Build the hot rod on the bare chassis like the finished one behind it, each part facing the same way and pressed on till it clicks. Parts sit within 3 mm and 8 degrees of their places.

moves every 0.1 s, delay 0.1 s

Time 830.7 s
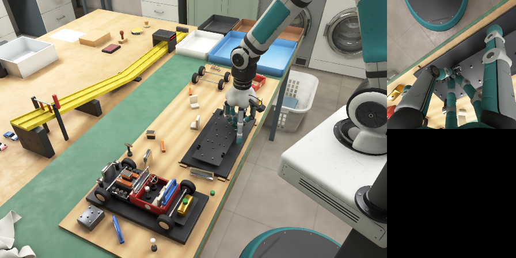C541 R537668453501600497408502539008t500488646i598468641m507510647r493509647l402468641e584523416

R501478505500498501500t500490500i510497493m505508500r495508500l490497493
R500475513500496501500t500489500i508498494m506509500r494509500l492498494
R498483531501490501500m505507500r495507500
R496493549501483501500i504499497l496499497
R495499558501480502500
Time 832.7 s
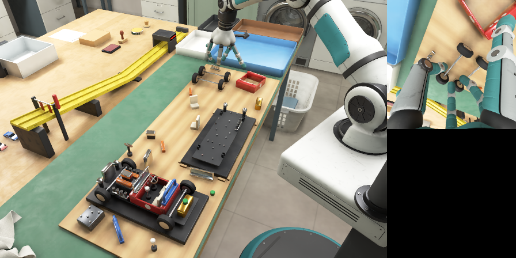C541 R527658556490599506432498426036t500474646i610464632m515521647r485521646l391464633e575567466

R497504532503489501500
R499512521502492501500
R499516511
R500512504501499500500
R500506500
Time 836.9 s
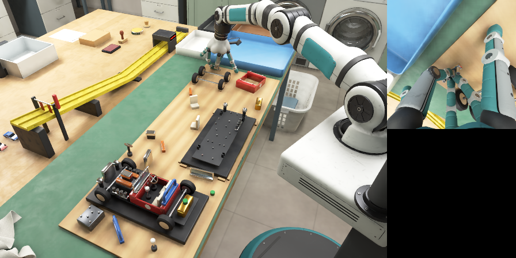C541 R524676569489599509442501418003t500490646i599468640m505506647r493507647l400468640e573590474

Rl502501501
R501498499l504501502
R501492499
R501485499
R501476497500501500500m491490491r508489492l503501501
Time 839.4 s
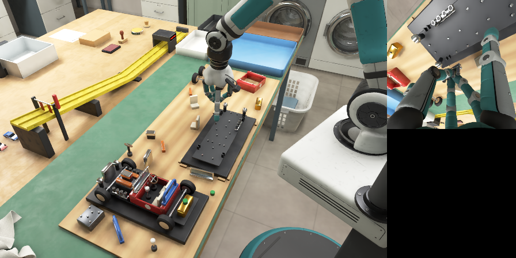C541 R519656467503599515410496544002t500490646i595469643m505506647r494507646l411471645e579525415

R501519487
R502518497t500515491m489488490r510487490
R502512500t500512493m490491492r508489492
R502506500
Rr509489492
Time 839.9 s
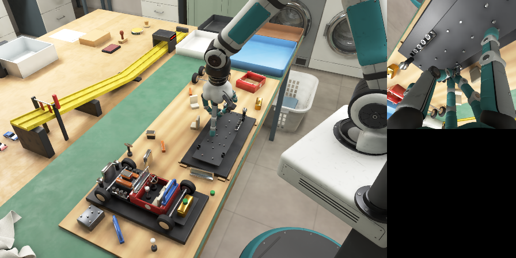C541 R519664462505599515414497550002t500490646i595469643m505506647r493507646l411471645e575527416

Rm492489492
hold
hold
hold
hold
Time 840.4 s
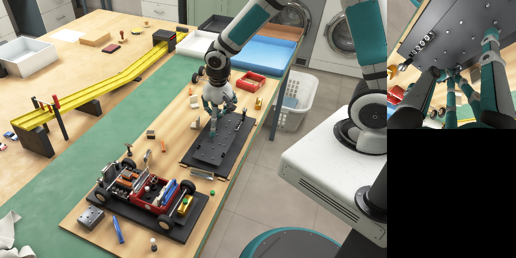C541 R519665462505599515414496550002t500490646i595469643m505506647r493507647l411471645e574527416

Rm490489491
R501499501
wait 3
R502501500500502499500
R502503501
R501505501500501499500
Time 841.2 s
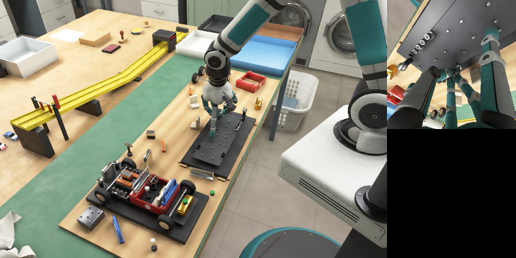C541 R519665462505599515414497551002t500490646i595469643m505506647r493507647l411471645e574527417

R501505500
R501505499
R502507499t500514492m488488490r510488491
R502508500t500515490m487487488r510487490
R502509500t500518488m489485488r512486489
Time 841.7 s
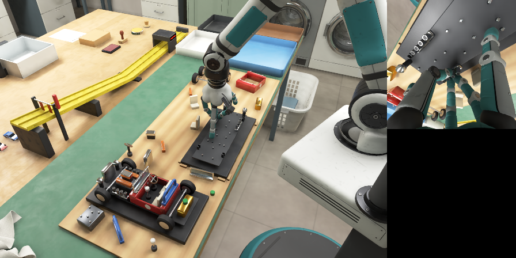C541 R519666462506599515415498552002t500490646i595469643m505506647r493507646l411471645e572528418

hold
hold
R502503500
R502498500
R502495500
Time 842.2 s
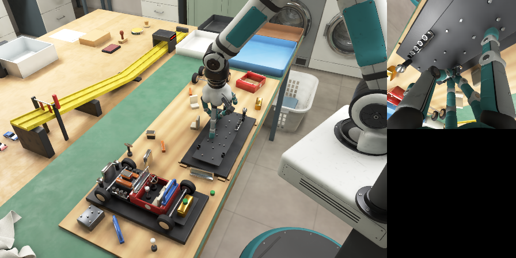C541 R519666462507599515415498552002t500491645i595469643m505506647r493507646l411471645e572528417

R502494499t500515490m490487489r510488490
R502495499t500512493m492490492r508490493
hold
hold
Rt500513492
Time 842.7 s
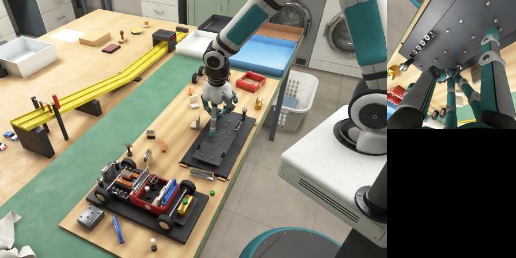C541 R519665462507599515415498552002t500490646i595469643m505506647r493507647l411471645e574527417

hold
hold
R501501500501501501500
R501503499
R501505499
R501506500
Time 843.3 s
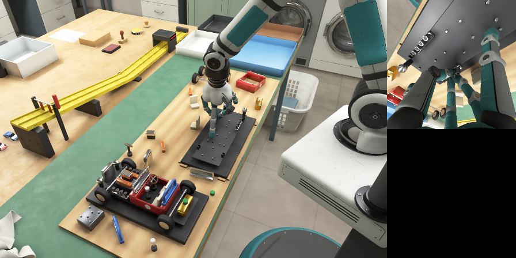C541 R519666462506599515415497553002t500490646i595469643m505506647r493507647l411471645e573527417

R501506500
R502505500
R502504500501500500500t500514491m491489491r508489491
R501504500t500516490m490488490r509488490
R501504500t500518489m489487489r510486490
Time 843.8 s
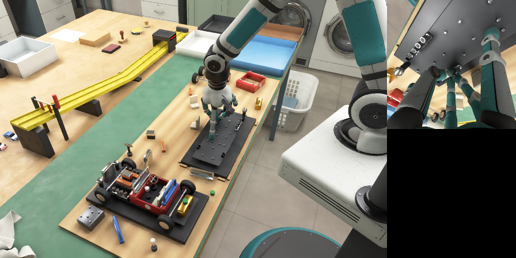C541 R519668462505599515415497553002t500490646i596469643m505506647r493507646l411471645e572528418

Rt500518488m489486488r511486489
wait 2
R501502500t500510494i500499500m494493494r506493495
R501500500t500500501i501500500m500500501r500499500
Rt500499500m500501500r500501500
Rr500501500
Rt500500499m500500499r500500499
Rt500499499i501500499m501501499r500501499l498499499
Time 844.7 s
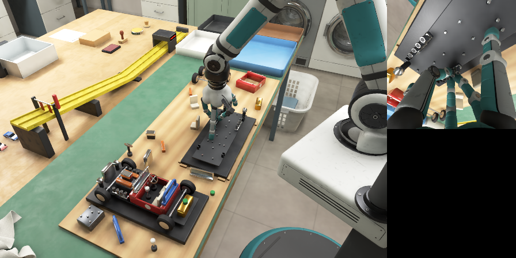C541 R519668462506599515415497553006t500488647i596469643m506507648r492509647l411471645e572528418

R502499500i504499498l496499498
R501493500t500496500m502504500r498503500
R501484500t500492500i512496491m505508500r496506500l488496493
R500471498501501500500t500489500i509497493m506510500r495509500l487496492
R497462493500503501500t500489500i511496491m507511500r494510500l487496492
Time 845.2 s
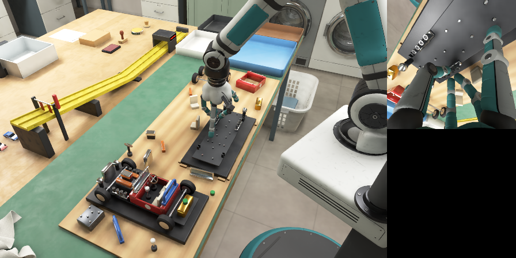C541 R519661462506599516415497553021t500480646i601467639m510513647r489514646l400468639e576526415

R484462481500508502500t500489500i508497494m507511500r493510500l490496492
R470468469500513502500t500489500m507510500r493510500l492497493
R462482459500517502500t500489500i504499497m507510500r493510500l494498495
R458494455500519503500t500489500i505498495m507510500r493510500
R457499454499520503500t500489500i505498496m507510500r493510500
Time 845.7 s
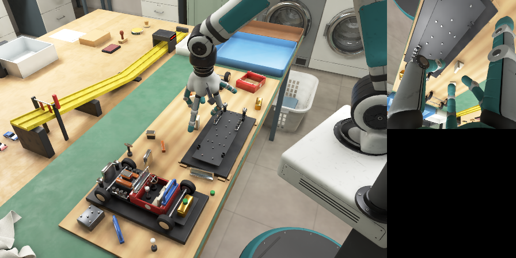C541 R503648444506599515432493573056t500462646i609465632m520528646r479528646l387463629e576524407

R457499454499520504500t500489500m507510500r493510500
R458499453499520504500t500489500m507510500r493510501
R459500453499520504500t500490500m507509500r494509500
R458500454499520504500t500495500r496506500
R457500455499520503500
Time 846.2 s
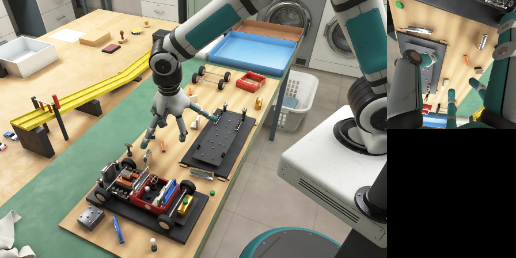C541 R479648419505599512464490593088t500447646i612463629m530542647r470542646l387463629e562531400

R457499455499520503500m501501500
R457499455499519503500
R458499454499519504500
R458500453499520504500
R458499453499520503500
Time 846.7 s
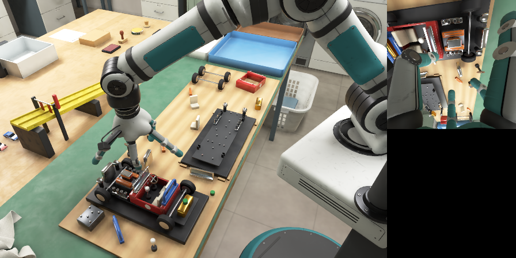C541 R455648393504599510501490600090t500447646i613463629m531543647r469543646l387463629e546543392

R457499454499520503500
R459500456499519503500
R462502459499517503500
R468511464499515502500
R473523469499513502500
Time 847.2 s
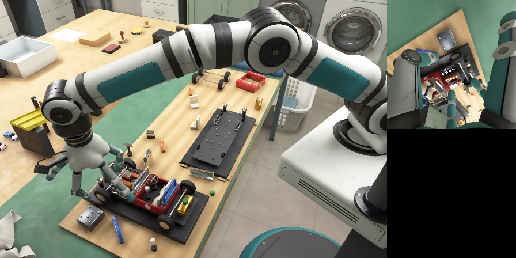C541 R435649372504600507532492594090t500447646i613463629m531543647r469543646l387463629e533561383

R482529479499509502500
R492529491
R498521498499501501500
R501512500
R502504500
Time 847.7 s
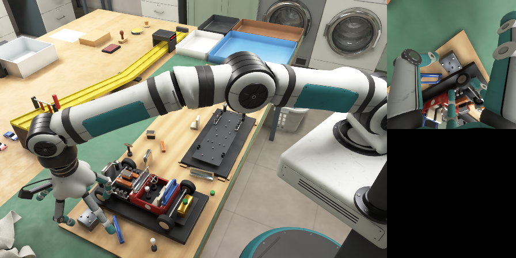C541 R428663364503600506543493590090t500447646i613463629m531543647r469543646l387463629e525581379

R502501500
hold
hold
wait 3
R503498501
hold
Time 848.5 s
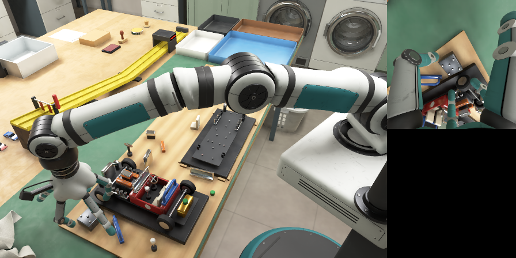C541 R428664364503600506543494590090t500447646i613463629m531543647r469543646l387463629e525581379

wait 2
Rt500502500m498498500r501498500
Rt500505500m497496500r503496500
hold
Rt500505500m497496500r503496500
Rt500504500m497496500r502496500
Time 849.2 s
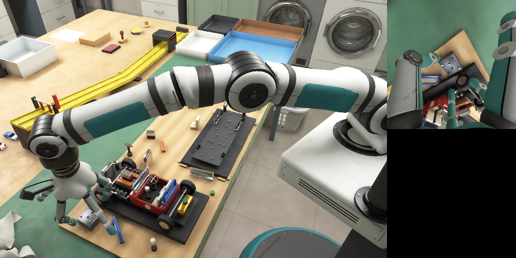C541 R428664365503600506543494590081t500451646i613463629m529539647r472540646l387463629e525581379

Rt500505499i499500501m497496499r502497499
Rt500500501i501500500m500499500r500500501
Rt500500501m500499500r500500501
R502501500t500508498i497501503m495494499r505494499l502500501
R502507502t500501500i499500500m499500500r501498500l500500499
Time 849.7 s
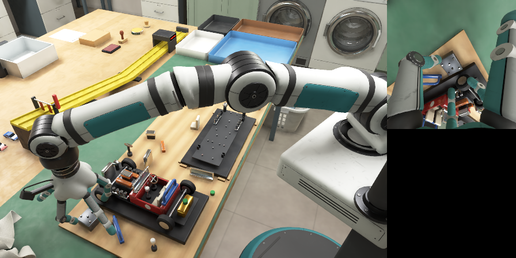C541 R428664365503600506543494590075t500454647i613463629m527536646r473537647l387464629e525581379

R502513503i501500499l499500499
R502517503m502503501
R502517501i504499496
R502515500
R502512500i503499497r500501500
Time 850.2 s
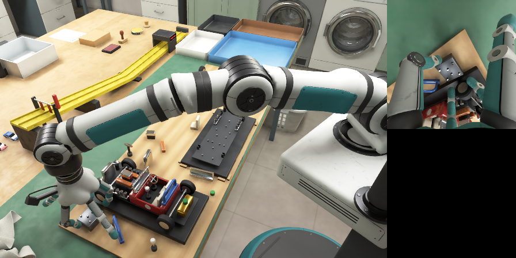C541 R428671366503600506543494590072t500456647i611464631m526536647r474535647l387463629e524584379

R502507500i503499497
R502502500
R502501500
hold
hold
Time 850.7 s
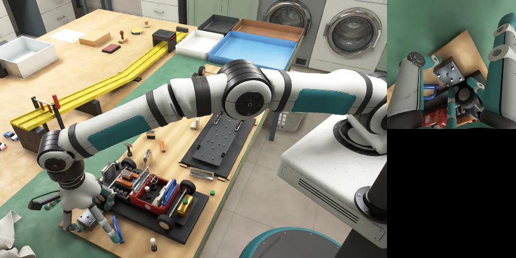C541 R428675366503600506543493590073t500455647i611464631m526536647r474536647l387464629e524586379

Rt500503500i501499499m499498500r501498500
Rt500505500m498496500r503496500
Rt500506500
Rt500506500i501500499m497496500r503496500
Rt500506500m497496500r503496500
Rt500499500m497496500r503496500
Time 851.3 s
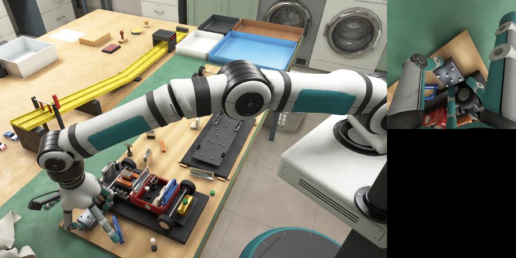C541 R428675366503600506543493590062t500462647i612463630m523533647r477532647l387464629e524586379

Rt500502500m500499500r501499500
Rt500511496i500500499m495493497r505494497l503501503
Rt500520492i497501502m491488495r509489495l506502505
Rt500524490i495502505m488484493r511484493l506502505
Rt500522490i495502504m489484493l506502505
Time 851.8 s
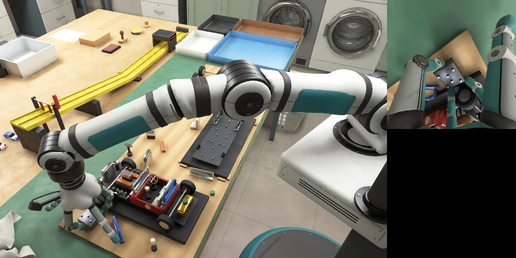C541 R428675366503600506543494590058t500465646i607465635m522532646r478530646l391465632e524586379

Ri496501503m489483493r511484493l506502505
Ri496501503l506502505
Rt500521491i495502504m490483493l506502504
Ri496501503l506502504
R502496500i499501501l507502504
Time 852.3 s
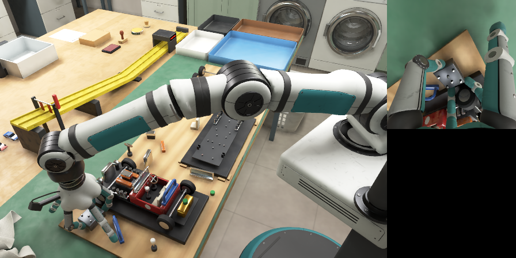C541 R428675366503600506543494590057t500466646i600467640m522531646r478530646l400468639e524586379

R502490500l507502504
R502482500
R503473500l505502503
R504465501500499500500
R506457503500496500500
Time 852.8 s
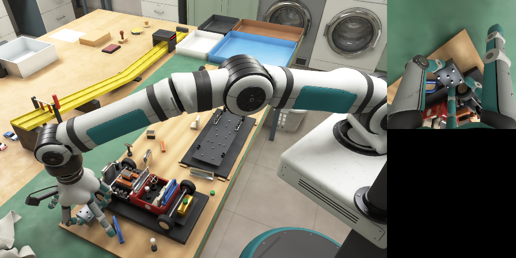C541 R429667366503600506542494590057t500466646i600468640m522531646r478530646l408470644e526579380

R511455508500492500500
R521461516499483499500
R529469524498476499500
R535480531498470499500
R540490536498465499500
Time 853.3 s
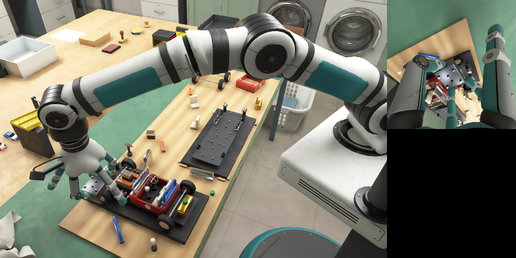C541 R438648374502600504514495599057t500466646i600468640m522531646r478530646l409471645e537555385

R544497539498462498500
R546498540498460498500
R547498541498459499500
R547497541498458500500
R547497540499458499500
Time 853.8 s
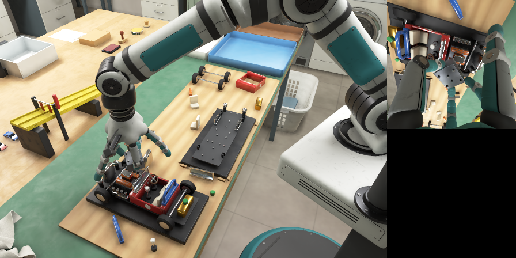C541 R462647396501600501444499583057t500466646i600468640m522531646r478530646l409471645e554536395

R546498539499459499500
R545499538499460500500
R545499539499460500500
R544499539499460500500t500519491m490490495r513482491l501500500
R543499538499461500500m490495496r514480490
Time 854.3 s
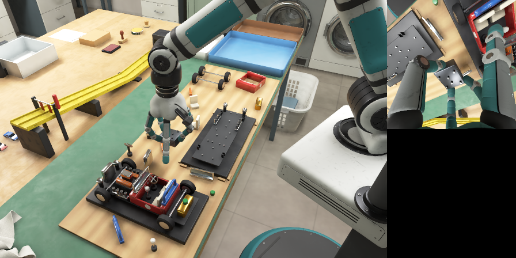C541 R483646415500600500404500528053t500468646i600468640m521524644r477531647l409471645e568527401

R542500537499462500500
R541500536499462501500
R541499536500463501500t500518492m489495496r516480490l501500500
R541498536500464501500
R541498535500463501500
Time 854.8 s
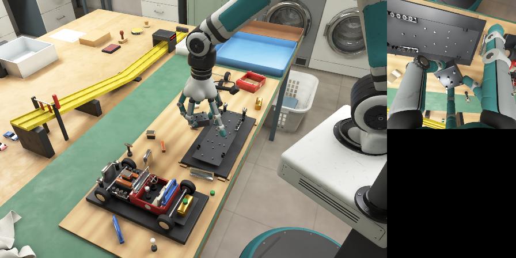C541 R508647437499600497412498452053t500468645i600468640m520525645r476531647l411471645e583521407

R541501535500463502500
R540506534500464502500m489496497
R536514530500469501500
R525525521500479501500
R513532511500488501500m488496496
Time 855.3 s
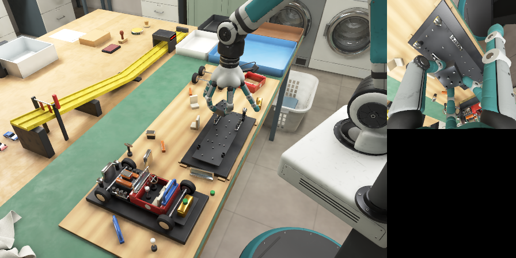C541 R528651455498600494457494410053t500468645i600468640m519526645r475531647l411471645e587521412

R506530504501495500500
R502522501r518480489
R501513500
R501506500500500500500
hold
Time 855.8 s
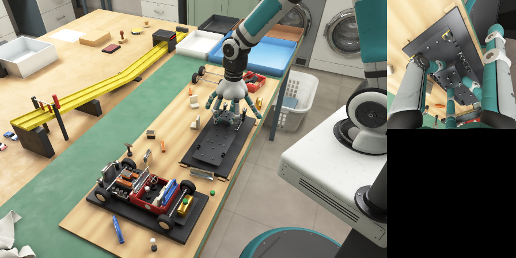C541 R530664457498600495463494407053t500468645i600468640m518527645r475531647l411471645e582524418

Rt499516493m489496496r519479488
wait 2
Rt499516493r520479488
hold
Rt499516493m489497497r521479487
hold
R502500500500498501500
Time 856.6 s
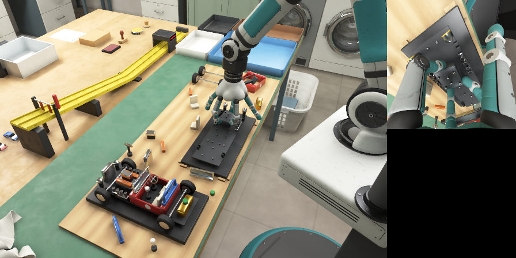C541 R530664457498600495463494407053t500468645i600468640m518527645r475531647l411471645e581524418

R503501500501494501500t499516493r521478486
R504502501501492501500
R504501500
R503502500
R502503500t499515493m488498496r522479486
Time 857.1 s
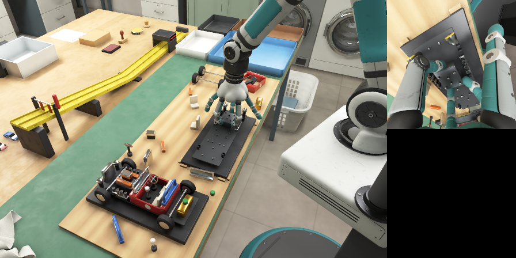C541 R530666457498600495471495404053t500468645i600468640m519527645r476531646l411471645e581525418

R502504500
R501506500
R501507500
R502507500t499514494m488498497r521477486
R502504500500500500500t499514494r520478487
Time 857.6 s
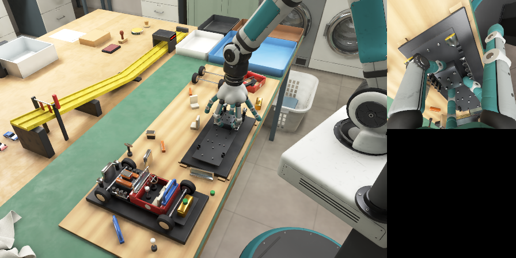C541 R530668457497600495471495404053t500469645i600468640m519527645r477532646l411471645e580525419

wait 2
R502502499t499509497m494498499r513486494
R502501499t500501500m499500500r502497500
Rt500499500m500501500r500501500
R501501500m500501500
R501501500t500500499m500502500r500500499
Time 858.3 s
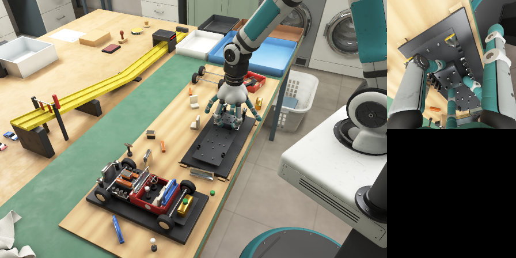C541 R531668457497600495471495404056t500467646i600468640m520527645r477533646l411471645e580525419

Rt500499499m500502500r499500499
Rt500496500m502505500r497503500l498499499
Rt500490501i506498495m505508502r495505501l489496494
Ri509497493m506509502l484495491
Rt500494501i507497495m506508502r499502500l486496492
